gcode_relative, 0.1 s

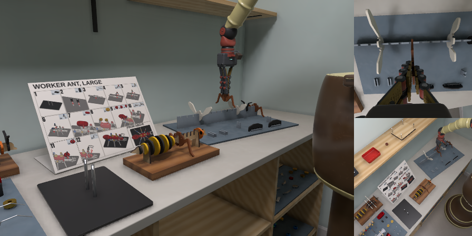R 664 148 186, 1 0 -100, 17 -98 0, 5. Base. Camera -431 849 338, 90 -36 -23, -37 -93 0

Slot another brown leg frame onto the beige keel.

G91 G1 X-20.1 Y7.0 Z1.2 A0.0 B0.0 C0.0 S0.0
